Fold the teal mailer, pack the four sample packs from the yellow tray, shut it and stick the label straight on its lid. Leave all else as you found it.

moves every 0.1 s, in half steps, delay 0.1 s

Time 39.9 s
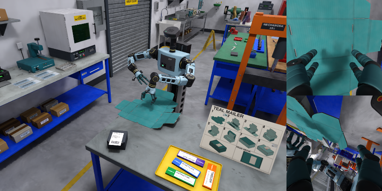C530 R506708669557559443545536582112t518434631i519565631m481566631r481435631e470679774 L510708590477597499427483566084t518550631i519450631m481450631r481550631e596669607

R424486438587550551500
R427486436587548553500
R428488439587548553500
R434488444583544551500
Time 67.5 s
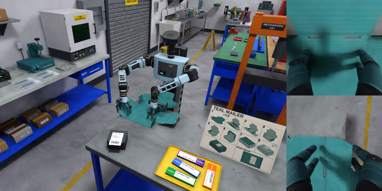C530 R465728571503596473413517547085t519449631i519551631m481550631r481449631e459674663 L526730567500600501448500414112t518566631i519434631m481434631r481566631e595644577

R549448473496500497500
R560440466495498493500 Lm500503501
R570444462492496487500i500497501 Lt500499501
R579458457489494480500i500497501 Lr500497502
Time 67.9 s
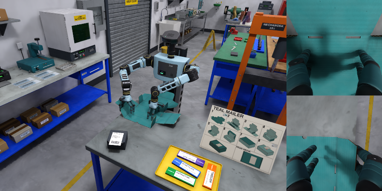C530 R473720567506595471413519546087t519449631i519552631m481551631r481449631e462671658 L526730567500600500448500414112t518566631i519434631m481434630r481566631e595644577

R579484457485494476500i500497501 Lm500503502
R575512457485494476500
R564538463489496482500i500499500
R549554471m500497501 Li500502501
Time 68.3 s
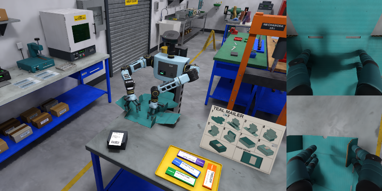C530 R486718559519592465415533541084t519449631i519550632m481553631r481449631e466674654 L526730568500600500448500414112t519566631i519434631m481434631r481566632e595644577

R531546482i500501500
R515522492
R495488503502500502500m500497500 Lr500496500
R480464513505502507500 Lt500498500
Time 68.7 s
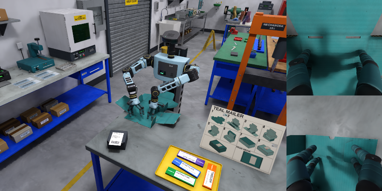C530 R491724556521591463416536540085t519449631i519550632m481552631r481449631e468676652 L526730568500600500448500414112t519566631i519434631m481434631r481566632e595644577

R456452526510504516500
R436456535514506526500 Lm500503501r500497501
R423476543520508531500
R422492545519510533500m500501500
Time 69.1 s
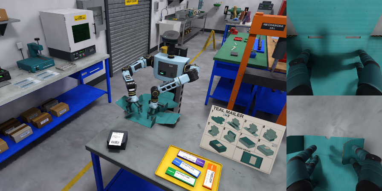C530 R483717560511594468414525544085t519449631i519551632m481549631r481449631e465670654 L526730567500600501448501414112t519566631i519434631m481434631r481566631e595644577

R429510542515506522500m500502500
R442520536511504510500 Lt500499501
R460518524
hold
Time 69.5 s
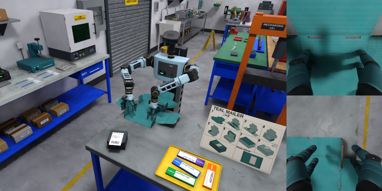C530 R473718566499597475413512548085t519449631i519551632m481550631r481449631e463669656 L526730567500600501448501414112t519566631i519434631m481434631r481566631e595644577

Lr500497502
hold
hold
hold
hold
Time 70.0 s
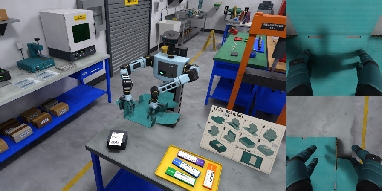C530 R470720568500597476414511549085t519449631i519551632m481550631r481449631e462669657 L526730567500600501448500414112t519566631i519434631m481434631r481566631e595644577

R502500498
Lr500497501
hold
R502500500
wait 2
Rt500511500i500490500m500488500r500512500 L488490510
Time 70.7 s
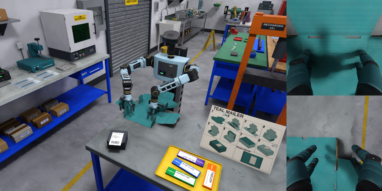C530 R470720568500597476414511549085t519449631i519551632m481550631r481449631e462670657 L526730567500600501448500414112t519566631i519434631m481434631r481566631e595644577

R502500500 L470476522
Rt500511500i500490500m500488500r500512500 L444474538
Rt500511500i500490500m500488500r500512500 L430486548i500499500m500499500r500501500
R502498502t500512500i500489500m500488500r500512500 L443512540500498500500t500501500i500498499m500498499r500502499
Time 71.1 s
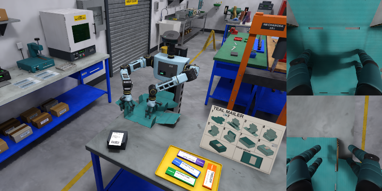C530 R470720567500597477414511549061t519463631i519540632m481537631r481463631e462670657 L519727572500600501448501415112t519565632i519436632m481436632r481564632e589644580

Rt500512500i500489500m500488500r500512500 L466532525
Rt500507500i500488500m500490500r500511500 L488532510
Rt500506500i500494500m500494500r500505500
Ri500494500m500496500r500504500
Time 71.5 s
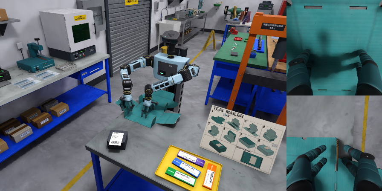C530 R471720567499597476413511549037t519474631i519527632m481525631r481475631e462669657 L514730575500600500449500414112t519567631i519434631m481434631r481566631e584647581

Rt500505499i500493498m500494499r500506499 Lt500499500
Rt500510497i500484495m500484495r500516495
Rt499500500i500498500m500499500r500501500
Rt500515500i500492502m500504501r500496501 Lr500501500
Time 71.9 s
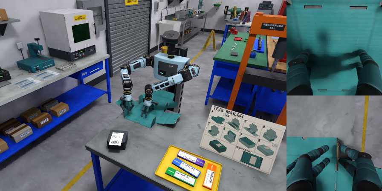C530 R471720567499597476414511549020t519482630i519518629m481516629r481484629e463670657 L514730575500600500449500414112t519566631i519433631m481434631r481566631e584647581

Rt500518498i500483493 Li500501501
Rt500518496i500482493
Ri500483492 Lt499499500
Rt500509495i500484491
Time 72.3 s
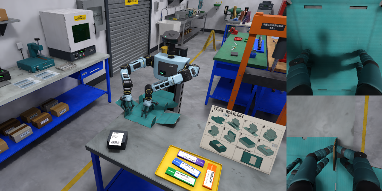C530 R471720567500597476414511549000t518495629i519509628m481523631r481477631e463670657 L514730575500600500449500414112t519566631i519433631m481434631r481566631e584647581

Rt500513493
Rt500518490i500484491 Li500502501
Rt500521488 Li500502500m500501501
Rt501523485
Rt501524484
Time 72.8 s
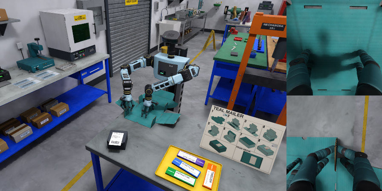C530 R471720567500597476414511549000t518498628i519511629m481523631r481477631e463670657 L514730575500600500449500414112t518566631i519433631m481434631r481566631e584647581

Li500502501
hold
Lr500501499
Lt500499501
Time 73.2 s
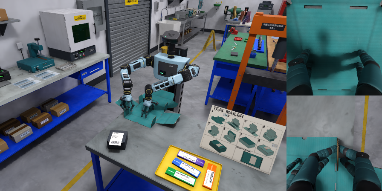C530 R471720568499597477414511549000t519502627i519515629m481523631r481477631e463670657 L514730575500600501449500414112t518566631i519433631m481434631r481566631e584647581

R502498502 Li500503501
R512488514502498498500
R524480528505498497500
R532476541507500495500
R537478550507500495500
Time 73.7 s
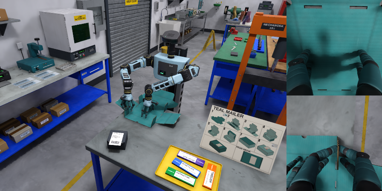C530 R472718569500597477413511549000t519502627i519515629m481523631r481477631e462669658 L514730575500600501449500414112t519566631i519434631m481434631r481566631e584647581

R536482554509500495500
R536488556509500495500e482494526 L502512500500500500500t500498500
R534494554509500493500e485494522 Lm500503501r500500501
R533500551509500493500 Li500504502
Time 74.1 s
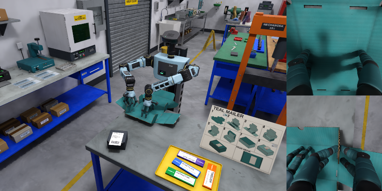C530 R477715577502598481414511549000t520505626i519518630m481523631r481477631e458668662 L514730575500600500448500414112t518566631i519433631m481432631r481566630e584647581

R531504547509500493500 Lm500504501
R530508543509500493500 Lt500500501i500505502
R522508532 Lm500505501
Li500506502m500505502
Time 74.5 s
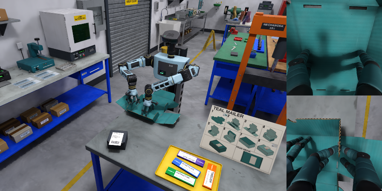C530 R483716586505599485414512549000t520505625i519519631m481523631r481477631e456668667 L514730575499600500448500415112t518565631i519432631m481432630r481566631e584647581

Lm500505502
Lm500505502
Li500506502
Lt501501499m500506502r500500499
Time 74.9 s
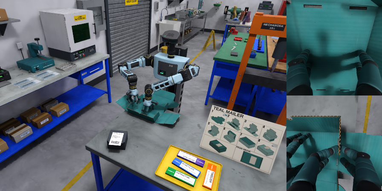C530 R483717587506599486414512550000t520506625i519519631m481523631r481477631e456669667 L514730575499600500448500415112t518565632i519433631m481433630r481566632e584647581

R509502505502500498500 Lt500489500i500515501m500515501r500488500
R518508513507502495500 Li500514501m500514501
R527518520511504494500 Lt500488500i500514501m500514501r500488500
R531526523513506492500 Lt500487500i500514501m500514501r500487500
R531534525511504494500 Lt500486501i500515501m500515501r500486501
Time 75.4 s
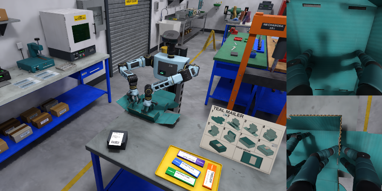C530 R485717589507599489415512551000t520506625i519519631m481523631r481477631e456669667 L514730575500600500448500414104t518559630i519440630m481440630r481560630e584647581

R525538524 Lt500486501i500515501m500515501r500486501
R519542523 Lt500486501i500515501m500515501r500486501
R513544520503500496500 Lt500486501i500515501m500515501r500486501
R510538516 L504504501t500487501i500514501m500515501r500487501
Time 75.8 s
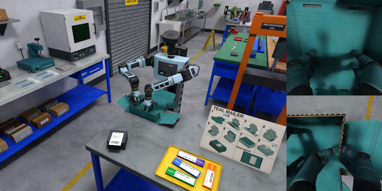C530 R489723593509599493416511552000t520507624i519520631m481523631r481477631e456672668 L514730575499600500449500414081t518547631i519450630m481450630r481548631e584647581

R508534511 L504488499t500487500i500514500m500514500r500487500
L506454501491502505500t500488500i500513500m500513500r500488500
Rt498490505 L508408503471504518500t500488500i500512500m500512500r500488500
Rt496482508 L499378492462504523500t500488500i500512500m500512500r500488500
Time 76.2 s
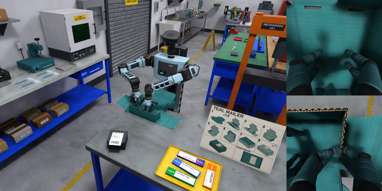C530 R490725594508599493415511552000t520508623i519521631m481523631r481477631e455672668 L514728575499600499448499414055t518534631i519463631m481464631r481536631e585645581

Rt494477509 L481378465471504518500t500495500i500512500m500511500r500489500
L459406433484502510500t500495500i500505500m500505500r500494500
Rt498504500 L443446407t500497500i500505500m500505500r500496500
Rt499510498 L446478413t500492498i500509498m500509498r500490497
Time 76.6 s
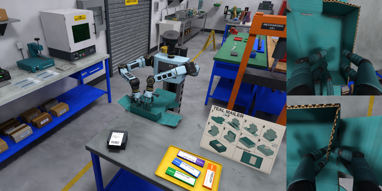C530 R490727595510599494416512553000t515483633i519498622m481523631r481477631e455673669 L511709570489598482448479417034t518525631i519475631m481475631r481524631e590633583

L466496442t500481493i500528489m500528489r500472488
L485500476t500501500i500500501m500500501r500501500
Ri500494497 Lt500506502i500493502m500493502r500508502
Rt500508498 Lr500514505
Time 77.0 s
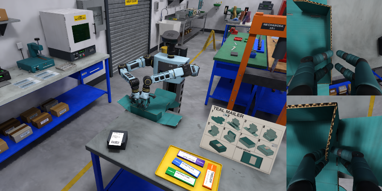C530 R490727594510599494416512553000t514484633i519499622m481523631r481477631e455673669 L504706559489598482448479417004t518512628i519492626m481492626r481508626e584638584

hold
hold
hold
L513530508507502497500t500495500i500504500m500504500r500496500
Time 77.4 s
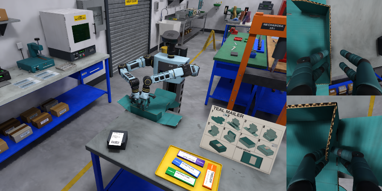C530 R490727595510599493416512553000t514484634i519499622m481523631r481477631e455673669 L504707559488598482448478417027t518522631i519478631m481478631r481521631e584638584

L522558513511502494500e497524493
L523572511511502494500t500495500r500495500
L515564506t500495500i500504500m500504500r500496500
L508544503t500495500i500504500m500504500r500496500
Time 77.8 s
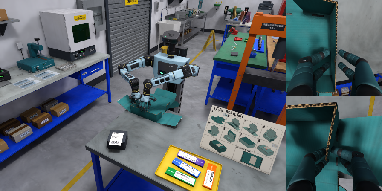C530 R490727595510599494416512553000t514484634i519499622m481523631r481477631e455674669 L507716560491599487447484417017t518516631i519482631m481483631r481517631e584642583

L504524503t500495500r500496500
Lt500499500i500504500m500504500r500496500
Lt500501500i500504500m500504500r500496500
Lr500501500
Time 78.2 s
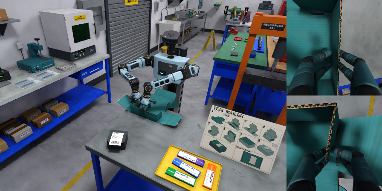C530 R490727595511599494416512553000t514484634i519499622m481523631r481477631e455674669 L507719560491599487446484417011t518514631i519487631m481487631r481513631e583643583

Li500504501m500504501r500501500
L502500500i500504501m500504501
L502500500i500504500m500504500
L502506500i500506500m500506500
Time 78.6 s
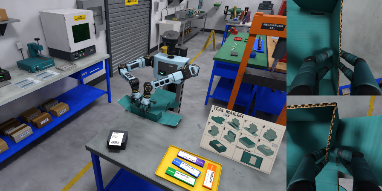C530 R490727595510599494416512553000t514484634i519499622m481523631r481477631e455674669 L507720560491599487446484417007t518514631i519491631m481491631r481515631e583643583

L502512500t500493497i500510495m500510495r500490496
L502512500t500481491i500526484m500526484r500472485
Lt500498499i500503499m500503499r500496499
Lt500488495i500518490m500518490r500480490
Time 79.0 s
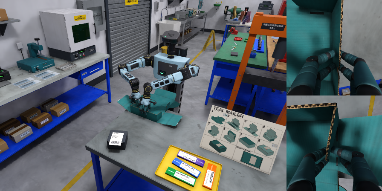C530 R490727595510599494416512553000t514484634i519499622m481523631r481477631e455674669 L507721560491599487446484417000t518511630i519498629m481498629r481512630e583644583

Lt500477487i500532476m500531476r500466477
Lt500471482i500538466m500538466r500458467
Lm500536467r500459467
Rt500504499i500497498 Li500536467
Rt500501500i500500499
R505478505t500498500i500502500m500502500r500498500 Lm500536468
R514440516500502500500t500496500i500504501m500505500r500495500
R526410540t502487498i500512504m500508500r500492500
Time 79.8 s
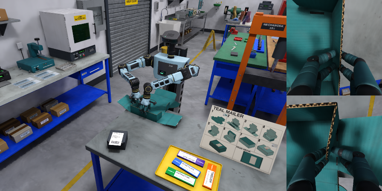C530 R491724595510599494416512553003t514482634i519501623m481525631r481475631e455673669 L507721560491599487446485417000t518511630i519499629m481499629r481511630e583644583

R542404573t503491498i500517507m500504500r500496500
R551430603t503496498i500516507m500498500r500501500
R555468619t502502499i500512505m500494500r500506500
R550508611i500508502
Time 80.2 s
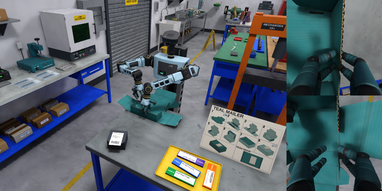C530 R498712609510599492416513553027t517475632i519518630m481526631r481473631e451668677 L507721560491599487446485417000t518511630i519499629m481499629r481511630e583644583

R542542585i500505501
R530550555
R518536529t501501500 Li500535469m500535469
hold
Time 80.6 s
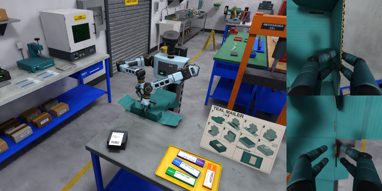C530 R503718621510599493416512553030t518476632i519522631m481523631r481477631e449671683 L507721560491599487446485417000t518511630i519499629m481499629r481511630e583644583

R505504505502500500500
hold
hold
R502500500m500492500r500508500
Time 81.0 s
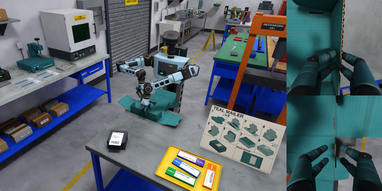C530 R504719621510599494416512554030t519477632i519522631m481523631r481477631e449671683 L507721560491599487446485417000t518511630i519499629m481499629r481511630e583644583

Rm500483495r500516496
Rm500482494r500516496
Rm500483493r500516495
Rm500484491r500513495
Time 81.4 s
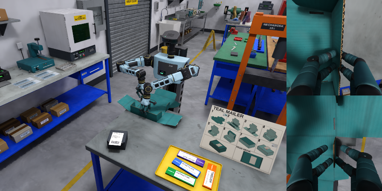C530 R504719621510599494416512554030t519477632i519522631m481507627r481492628e449671683 L507721560491599487446485417000t518511630i519499629m481499629r481511630e583644583

Rm500484491r500515494 Lt500472482r500459466
Rr500515492
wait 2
R494490487r500515492
R486482474500498500500e502484484
R478478460e503484480
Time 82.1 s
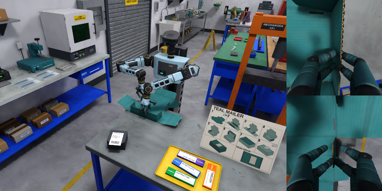C530 R503718619510599494416512553030t519477632i519522631m481506627r481493628e450671682 L507721560491599487446485417000t518511630i519499629m481499629r481511630e583644583

R475478454
R471480451
R471484451 Lm500534470r500458465
R477490464
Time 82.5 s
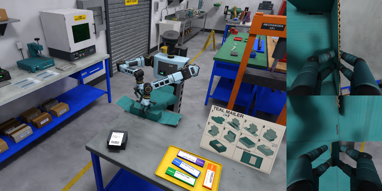C530 R499715613511599495416512553030t519477632i519522631m481506626r481492629e450669679 L507721560491599487447484416000t518510629i519498629m481501628r481513630e583644583

Lm500533471
hold
hold
hold
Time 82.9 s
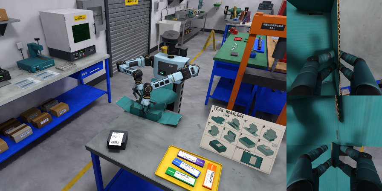C530 R497715610510599494416512553030t519477632i519522631m481506626r481492629e451669677 L507721560491599487448484416000t518510629i519498629m481501628r481512630e583644583

R484498487498494500500
R469498477498488500500
R465500464500488500500
R468502457
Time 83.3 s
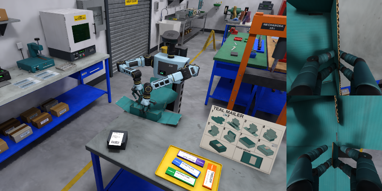C530 R493714607511599495413512548030t519477632i519522631m481506626r481492629e451669677 L507721560491599487448484416000t518510629i519498629m481501628r481513630e583644583

R475506454
R478510456 Lm500532472r500457464
R484508469498500502500
hold
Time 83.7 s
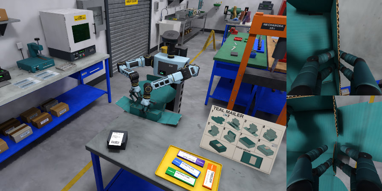C530 R489715600511599496413512547030t519477632i519522631m481506626r481492629e452669673 L507721560491599487448484416000t518510629i519498629m481501628r481513630e583644583

hold
hold
hold
R498504490
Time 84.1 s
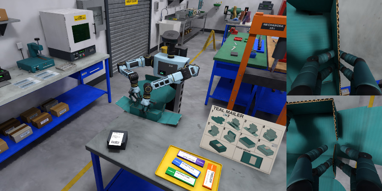C530 R489716599511599495413512547030t519477632i519522631m481506626r481492629e453669672 L507721560491599487448484416000t518510629i519498629m481501628r481513630e583644583

R493510481
R490516474
R488520472500498502500
R488526472
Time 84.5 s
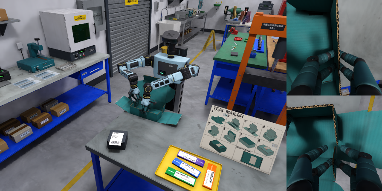C530 R487718596511599495413512547030t519477632i519522631m481506626r481492629e454670670 L507721560491599487448484416000t518510629i519498629m481501628r481513630e583644583

R488528474
R492522483
hold
Lm500532473r500457463
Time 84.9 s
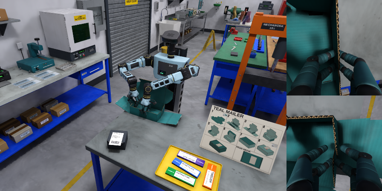C530 R486722592511599496412512546030t519477632i519522631m481506626r481492629e455671668 L507721560491599487448484416000t518510629i519498629m481501628r481513630e583644583

hold
hold
R500502500t500518498i500489500
Rt500522496i500482494
Rt500520496i500482494
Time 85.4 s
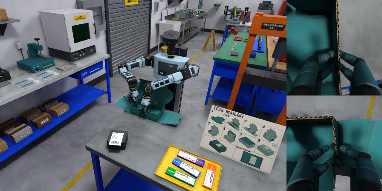C530 R485722592511599495412512546016t519486631i519518631m481506626r481492629e455671668 L507721560491599487448484416000t518510629i519498629m481501628r481513630e583644583

Ri500483492
Rt500508497i500484491
Rt500511494
Rt499515492i500485492
Rt499518489 Lm500531474r500456462
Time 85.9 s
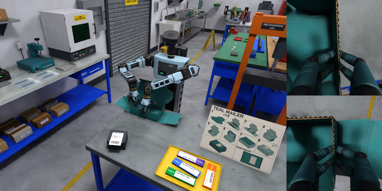C530 R485722592511599495412512546000t519496629i519509628m481506626r481492629e455671668 L507721560491599487448484416000t518510629i519498629m481501628r481513630e583644583

hold
hold
Rt501503498
Rt501504498 L503500505t500486493i500521487m500518489r500474485
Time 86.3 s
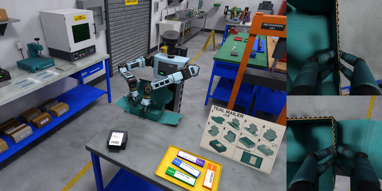C530 R485722592511599495412512546000t518498628i519511628m481506626r481492629e455671668 L507721560491599487448484416000t518510629i519498629m481501628r481513630e583644583

Rt502507496 L503498505t500499500i500499500m500501500r500500499
Rt501511494i500486493 L503492505t500502500i500498500m500498500r500502500
Rt501515491 L504482503t500504500i500496500m500496500r500503500
Rt499518489 L504456499t500509500i500486501m500484501r500507500
